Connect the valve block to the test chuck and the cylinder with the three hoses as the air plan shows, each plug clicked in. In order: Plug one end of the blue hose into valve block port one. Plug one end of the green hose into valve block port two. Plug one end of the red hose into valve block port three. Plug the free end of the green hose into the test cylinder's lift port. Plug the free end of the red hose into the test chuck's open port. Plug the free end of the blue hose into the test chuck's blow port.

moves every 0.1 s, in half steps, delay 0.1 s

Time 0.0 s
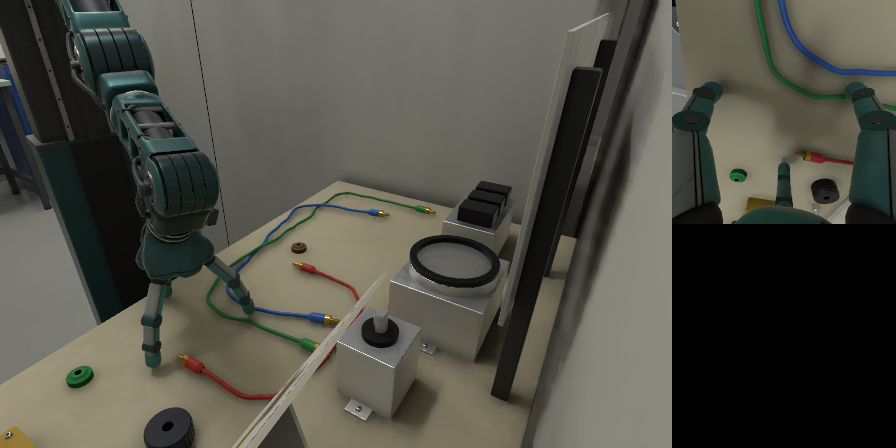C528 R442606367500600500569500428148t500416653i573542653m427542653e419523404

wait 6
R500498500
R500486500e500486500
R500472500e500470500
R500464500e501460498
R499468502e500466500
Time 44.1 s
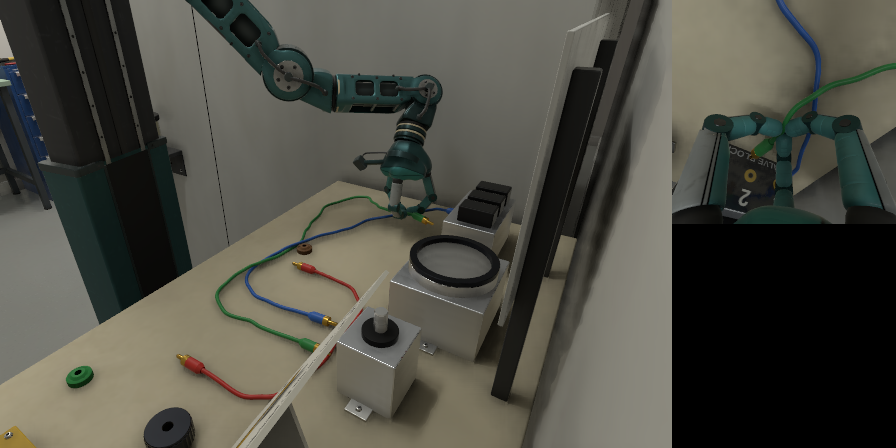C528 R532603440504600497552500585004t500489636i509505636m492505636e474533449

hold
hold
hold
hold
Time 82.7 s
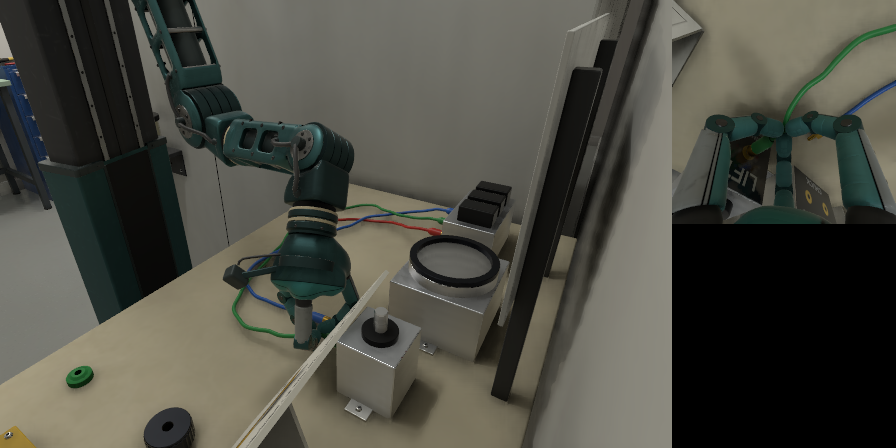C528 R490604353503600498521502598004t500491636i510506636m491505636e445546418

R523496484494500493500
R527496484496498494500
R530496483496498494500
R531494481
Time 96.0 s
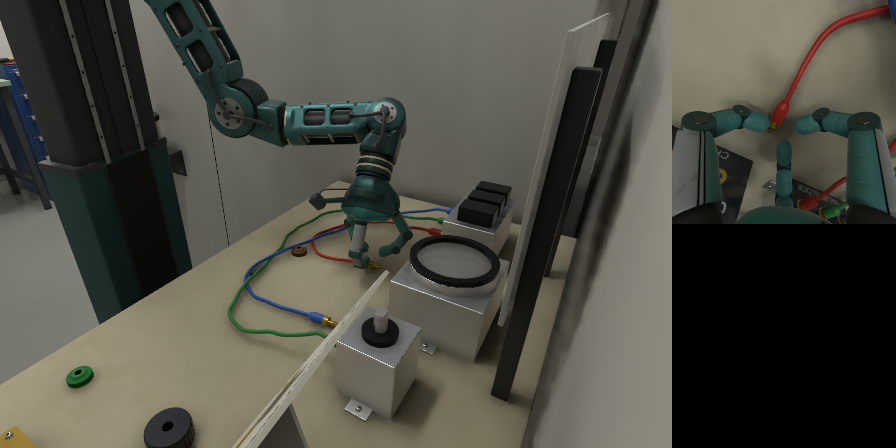C528 R511607407503600498543500590036t500472636i522513635m478513635e452547436

R477494512501478503500
R469496515499474502500
R466498517500472500500
R468500516500472500500
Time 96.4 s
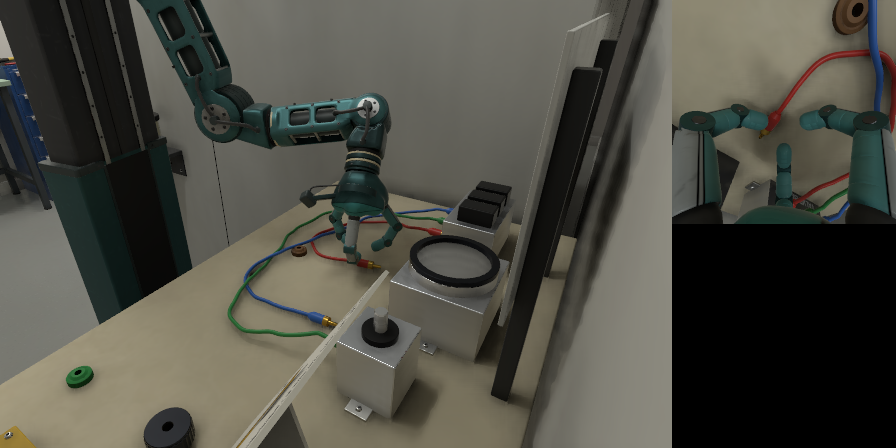C528 R505606410502600499526500597040t500471636i524514636m475514636e444550439

R474502513500476500500
R481502509499482502500
R488502508499486502500
R494504504500490500500
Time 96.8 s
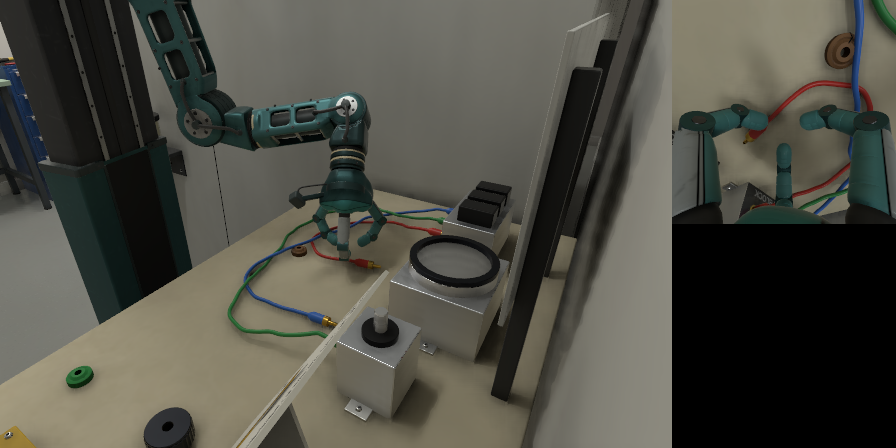C528 R501607413501600499511501599040t500471636i524514636m475514636e437552440

R497504501
R497502501
hold
hold
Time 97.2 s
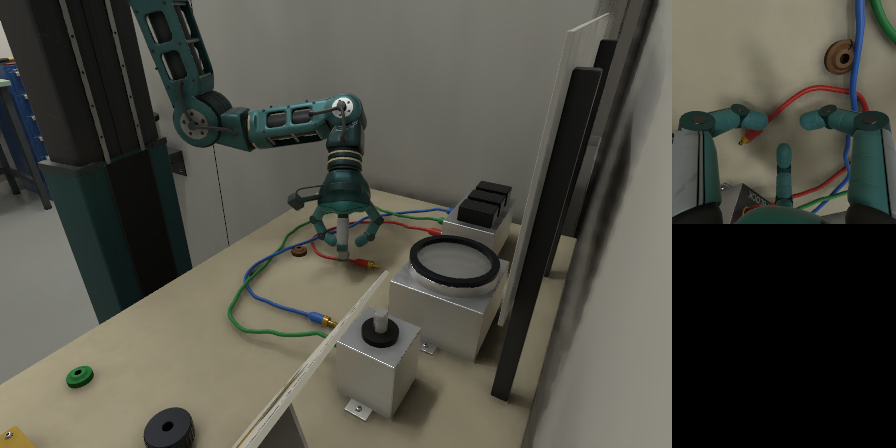C528 R500607413502600499509501600040t500471636i524514636m475514636e436552440

Rt500502500i499499500m501499500
R500500496500506500500t500505500i496498500m504498500
R500500491500516500500
R501502489502524501500t500504500i496498500m504498500
R502504490502528501500t500503500i497498500m503498500
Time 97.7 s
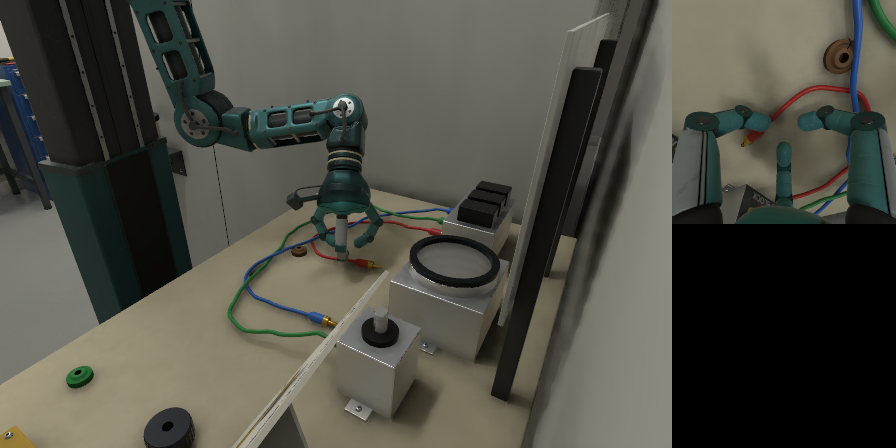C528 R500607412502600499517501599032t500476636i521512636m479512636e438551440

R502504490500526500500t500499500i499499500m501499500
R501506492500520500500t500503498i493496496m507496496
R501508494500514500500t500499500i499500500m501500500
R500510496500508500500t500504498i495497497m505497497
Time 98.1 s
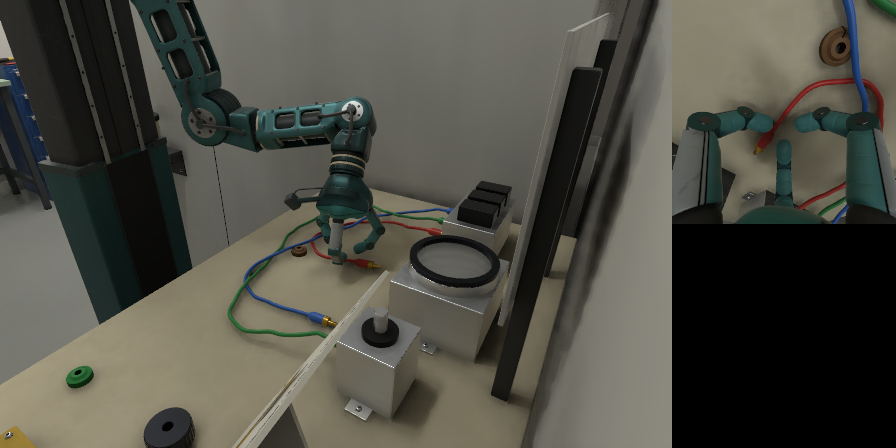C528 R501608410501600499532500595027t500477636i518510636m482511635e440551439

R499512497t500500501i502501502m498501502
R500512500
R500510500
R500508500t500500501
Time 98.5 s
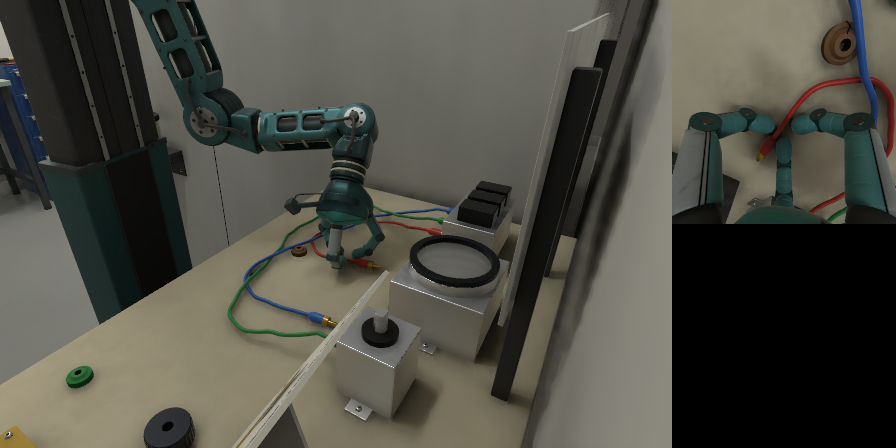C528 R501611409501600499536500593024t500479636i517510636m483510636e441550438

R500508500
R500508500
R500506500
R500506500
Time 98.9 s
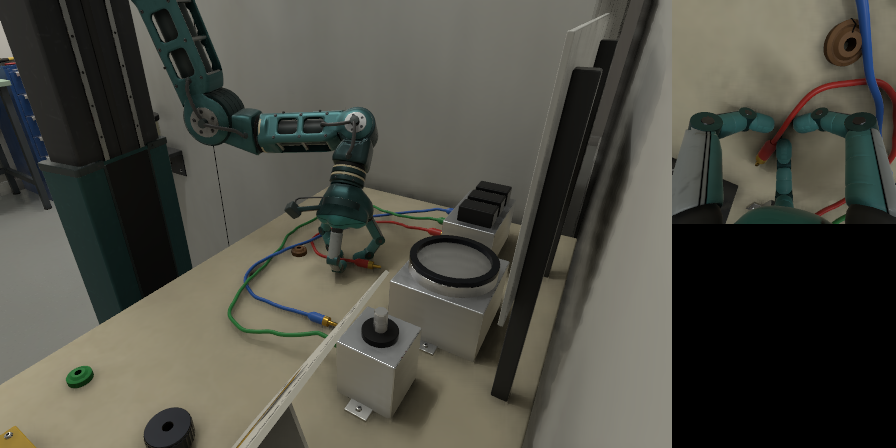C528 R501612409501600499536500593025t500479636i518510636m482510636e441550438

hold
Rt500502500i499499501m502499500
Rt500505500i496498500m504498500
hold
Rt500504501i497498501m504498501
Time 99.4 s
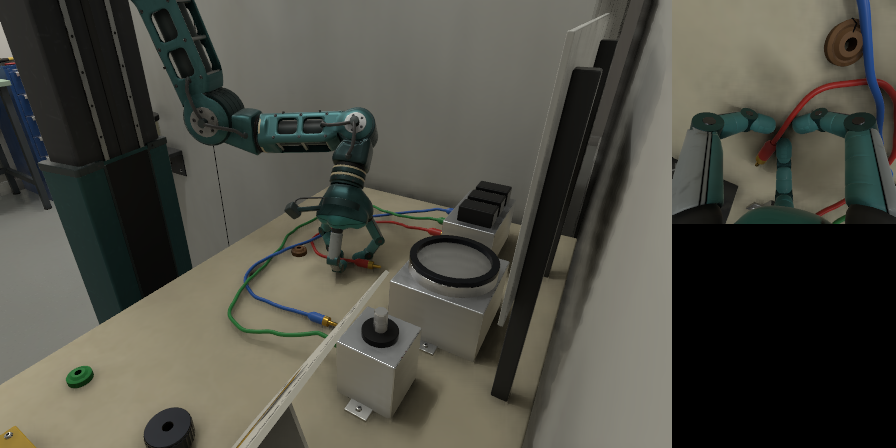C528 R501612409502600499536500593019t500483636i515509635m484509636e441550438

Rt500503501i497498501m504498501
Rt500503501i497498501m504498501
Rt500504500i496498500m504498500
Rt500504500i496498500m504497500
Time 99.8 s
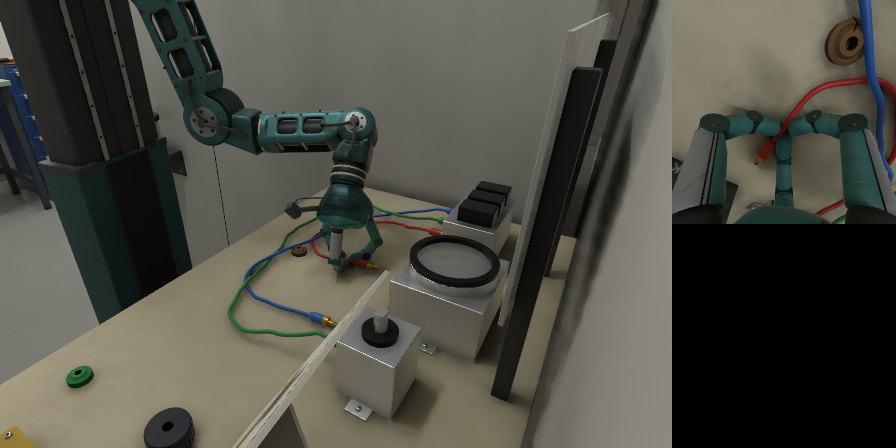C528 R501612409502600499536500593011t500486636i512507636m488507637e441550438

R499508502t500505500m505497500
R501502498500500500500t500501499i498499499m502499498
R500502500t500507495i490494493m510494492
Rt500513490i483490486m517490485
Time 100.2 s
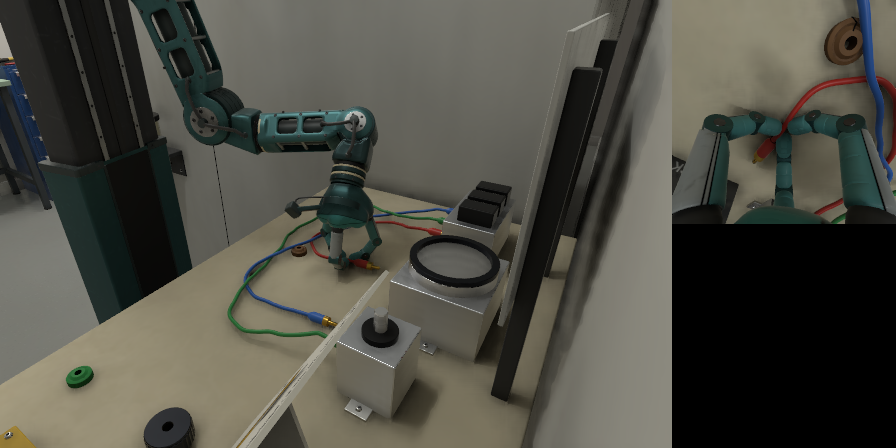C528 R501612409502600499536500593010t500487637i512507637m489506637e441550438

Rt500516488i480488482m520488482
R500500500
hold
hold
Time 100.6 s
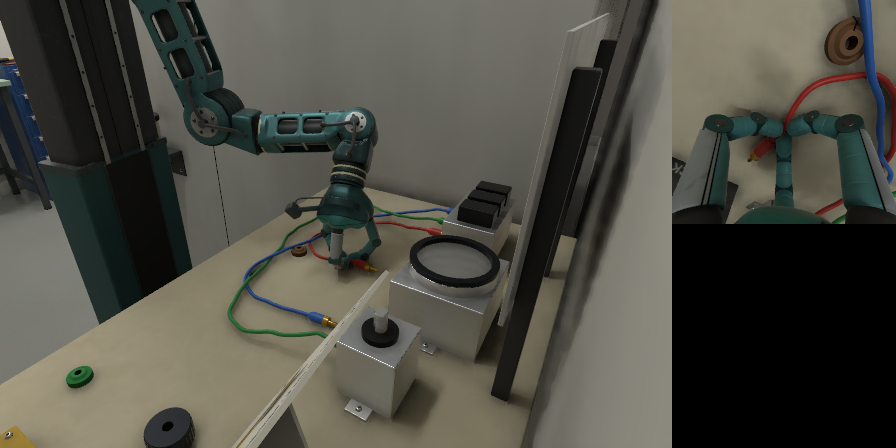C528 R501612409502600499536500593006t500490636i511506636m491505636e441550438

hold
hold
hold
hold
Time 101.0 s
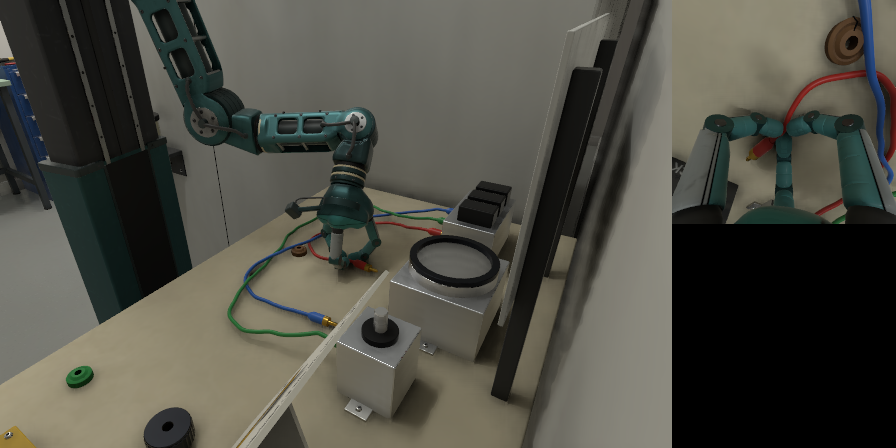C528 R501612409502600499536500593005t500490636i511506636m491505635e441550438

hold
hold
hold
R500494500
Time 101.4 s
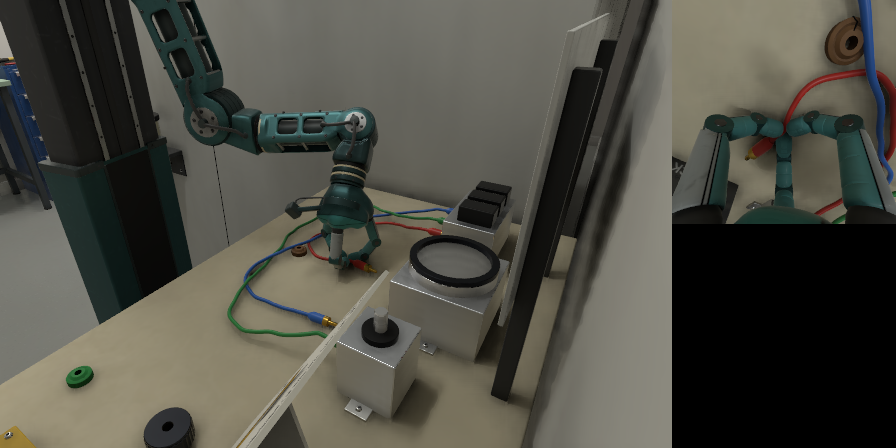C528 R501612409502600499536500593005t500490636i511506636m491505635e441550438

R500486500
R501476498500498500500
R505466494498496499500
R516460479497490497500
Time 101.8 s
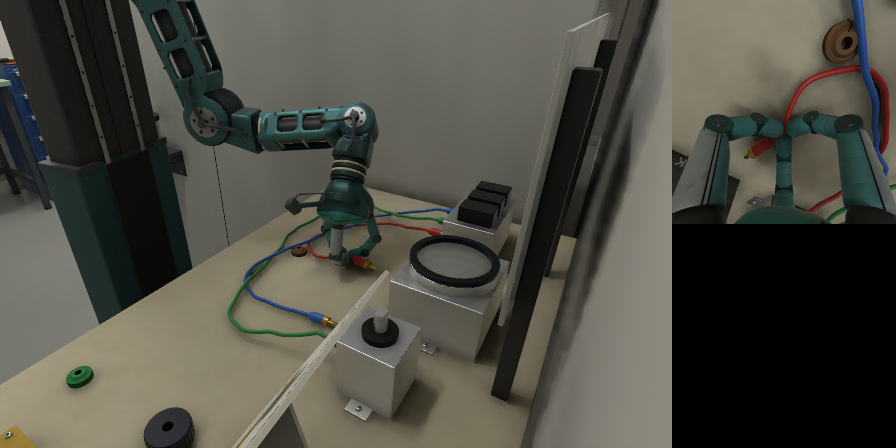C528 R501608409502600499535500594005t500490636i510506636m491505635e441550438

R531462466495482496500
R537480462495482496500
R534498465497486497500
R527506475
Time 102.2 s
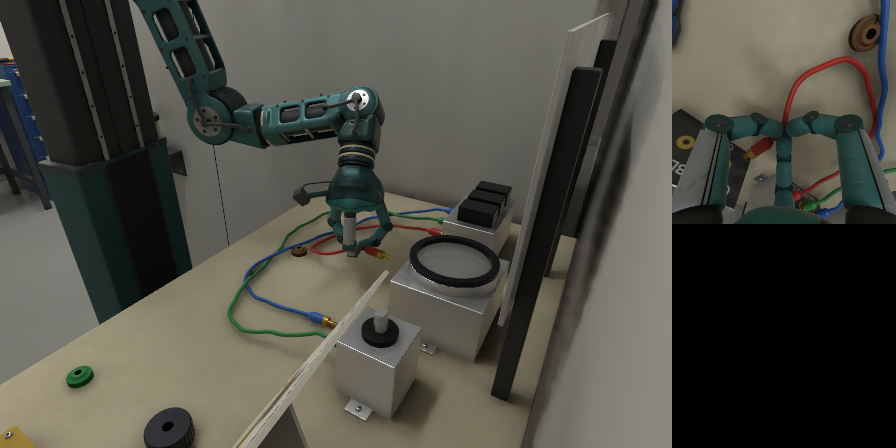C528 R507602402505600497524502597005t500490636i510506636m491505635e445549436

R519504482498496499500
R510504492
R506502496
hold
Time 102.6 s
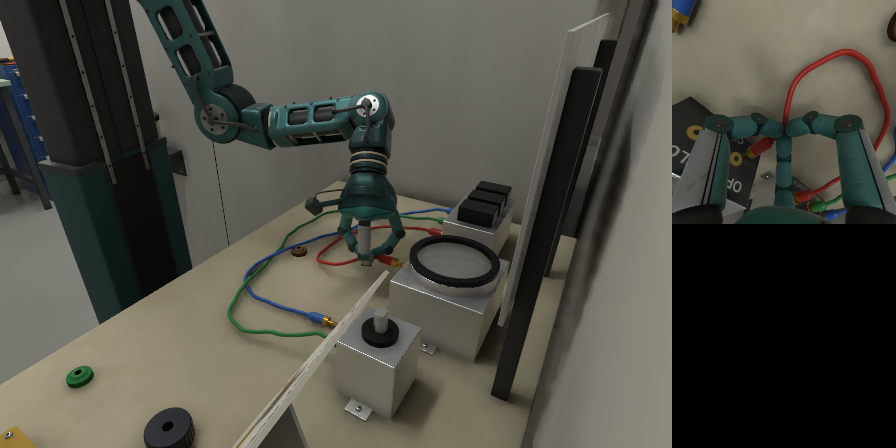C528 R511603399505600496521503598004t500490635i510506636m491505635e448548435

hold
hold
R501498498
R502496496502502501500
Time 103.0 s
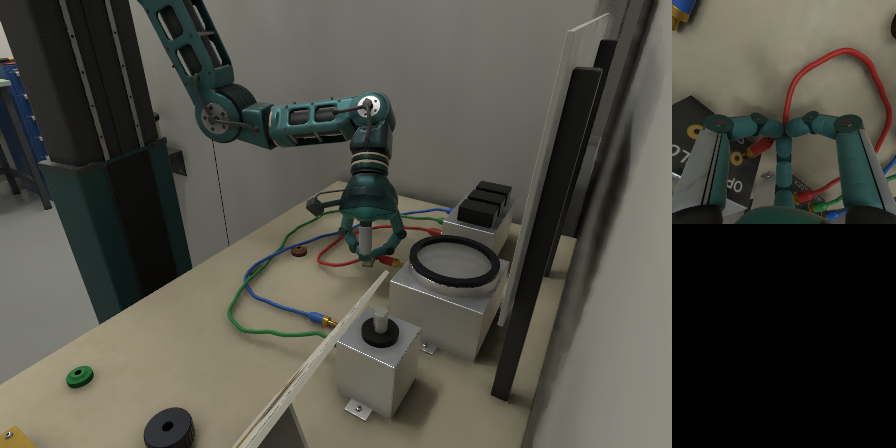C528 R511603399506600496521503598004t500490635i510506635m491505635e448548435

R502494495
R502496495501502503500
R505496494503504503500
R507494494503504503500
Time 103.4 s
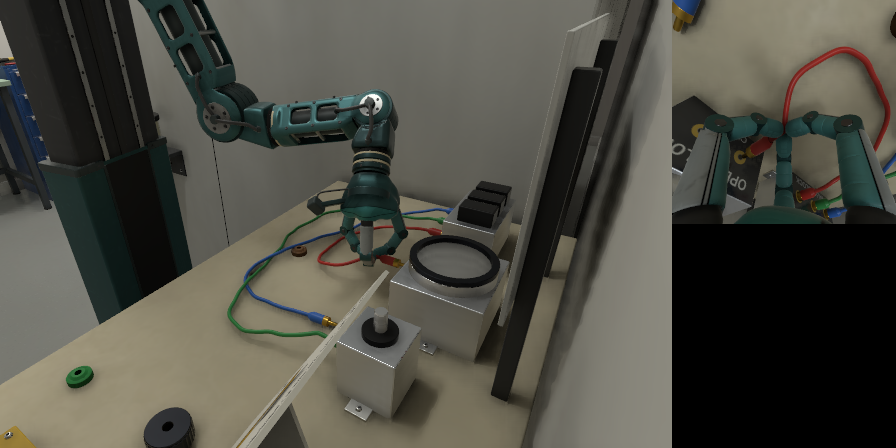C528 R512603398504600497523502597004t500490635i510506635m491505635e450547434

R506496496503504503500
R506500496503502503500
R505502498
R507504499
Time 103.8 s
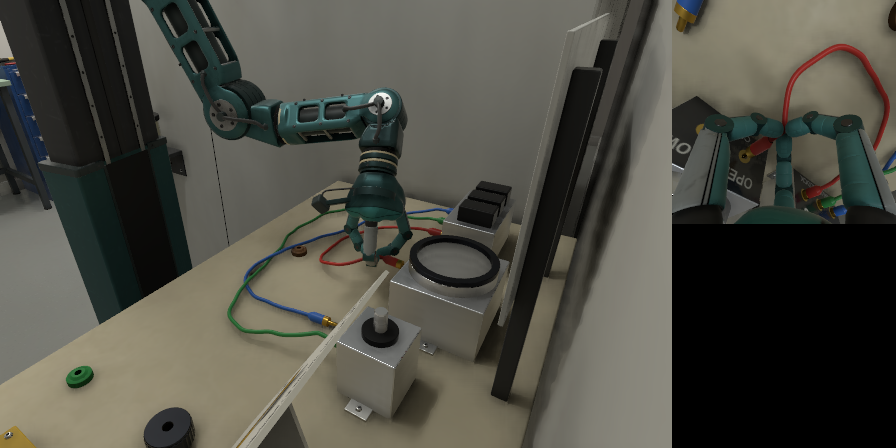C528 R513602397502600499525500597004t500490635i510506635m491505635e453546433

R507506499
R509506500
R509506500
R509506500
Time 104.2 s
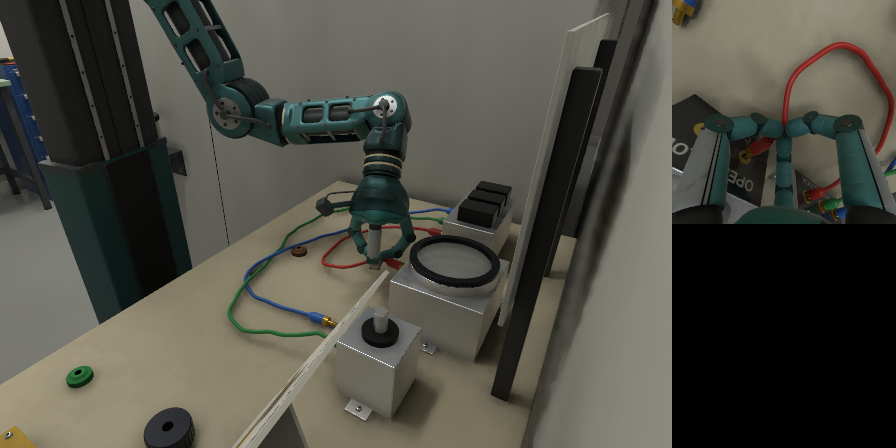C528 R514603397502600499525500597004t500490635i510506635m491505635e454545432

R510504498
R510500493
R511496490
R514494489
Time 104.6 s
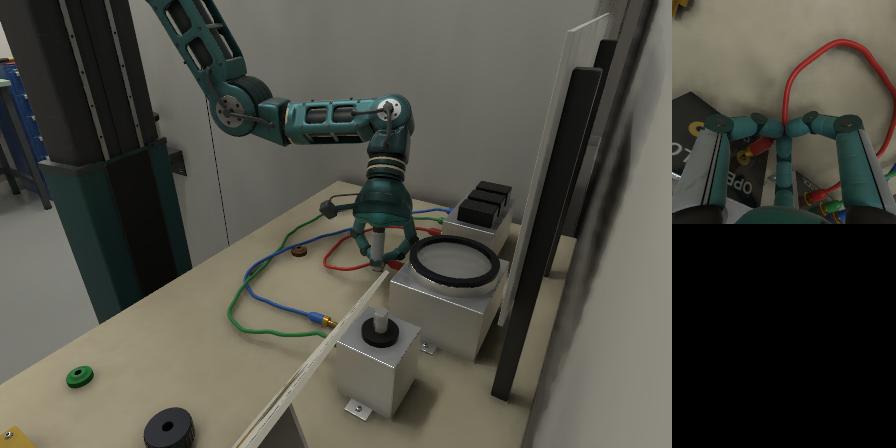C528 R515604396501600500525500597004t500490635i510506635m491505635e456544432

R503502499500500500500
R502502501
hold
hold
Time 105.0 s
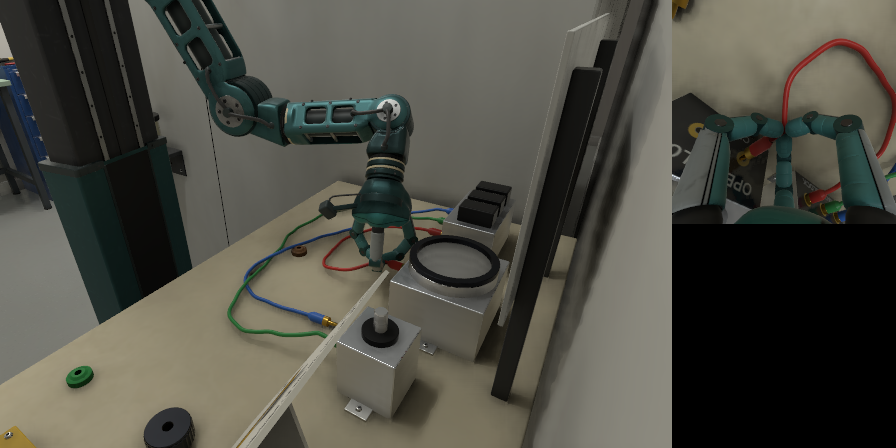C528 R515604397501600500525500597004t500490635i510505635m491505635e456544432

hold
R503498497
R503498497
R502498501
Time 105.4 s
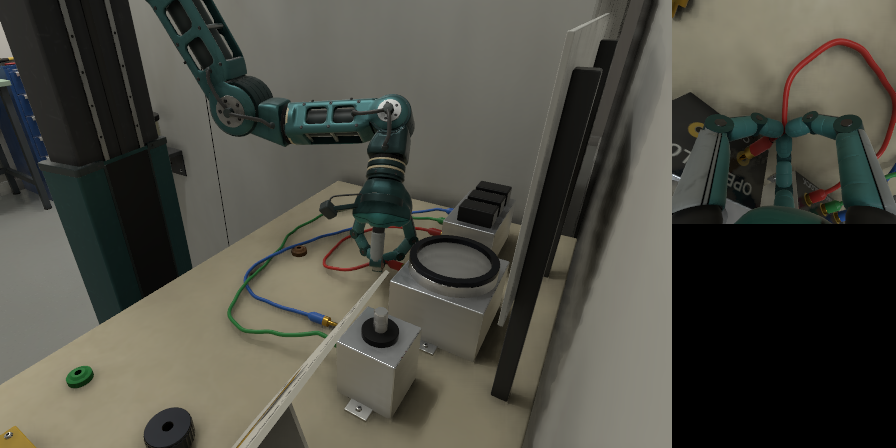C528 R515604397501600500525500597004t500490635i509505635m491505635e456545432

R497498503498502499500
R489498506
R483498508
R485496509
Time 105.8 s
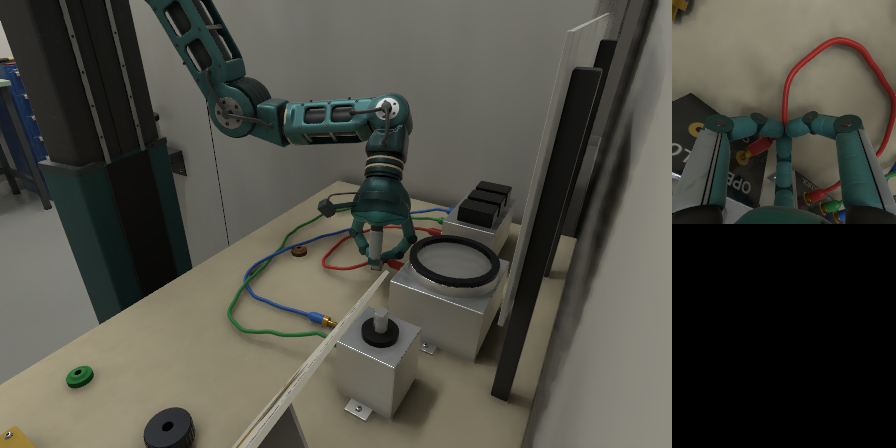C528 R514604398501600499526501597004t500490635i509505635m491505635e453546433

R489496506
hold
R498498499
hold
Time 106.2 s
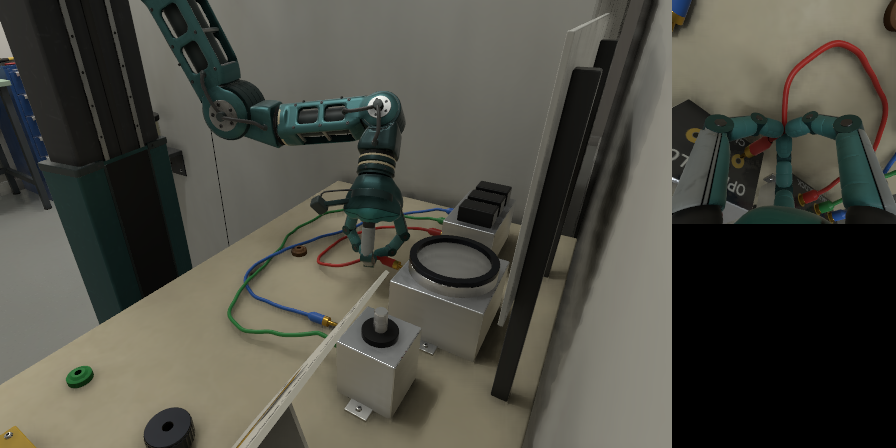C528 R512603399501600499526501597004t500490635i509505635m491505635e452546434

hold
hold
hold
R500496496502496501500
R501494492501494503500
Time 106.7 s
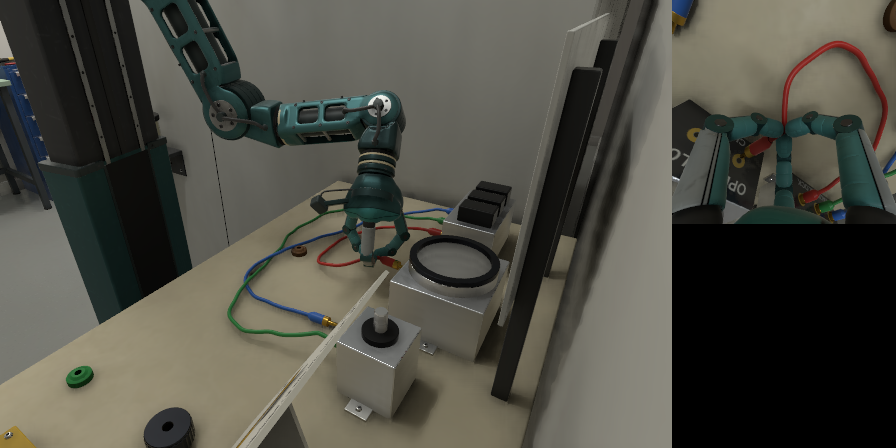C528 R512603399501600499525501597004t500490635i509505635m491505635e452546433

R504494491501494503500
R503498493501494503500
R504500495501494503500
R505502498502494501500
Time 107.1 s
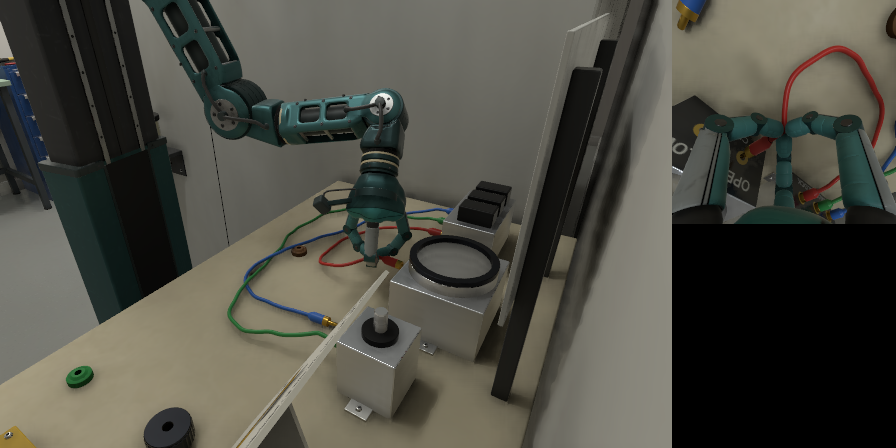C528 R512602397499600500521500598004t500490635i509505635m491505635e453546433

R507504499
R507506499
R509506500
R509506500
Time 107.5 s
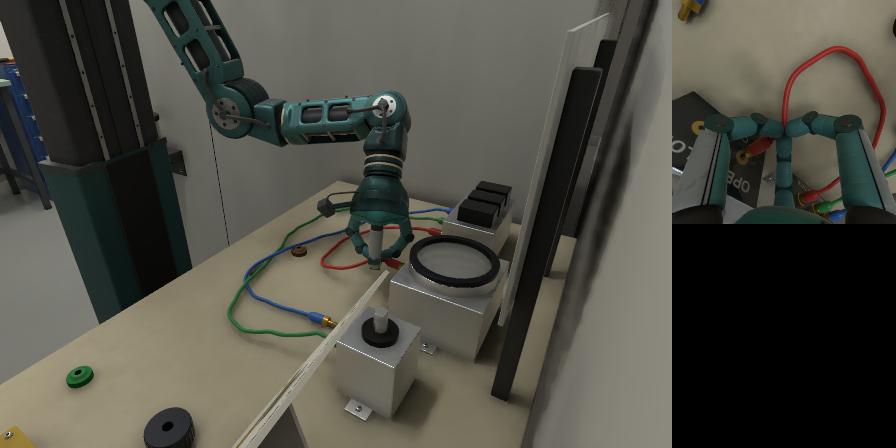C528 R514603396499600501519499598004t500490635i509505635m491505635e455545432

R509506500
R507506499
R508500497
R508496493
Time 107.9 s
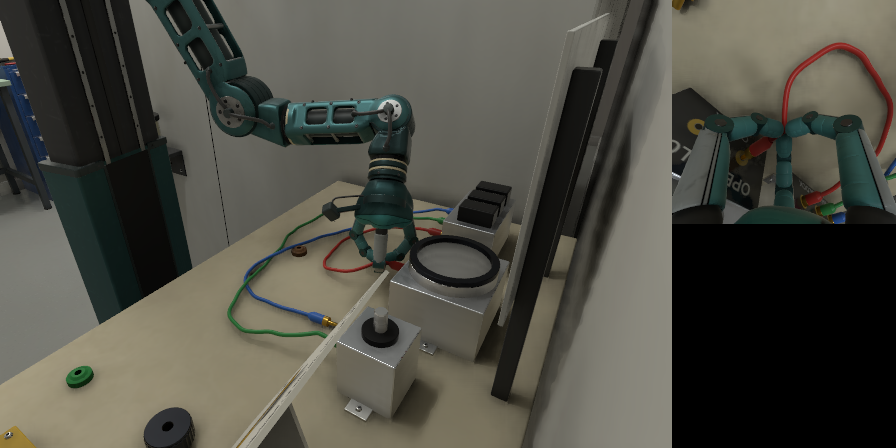C528 R516605396499600501519499598004t500490635i509505635m491505635e456544432

R509494489
R512494488
hold
hold
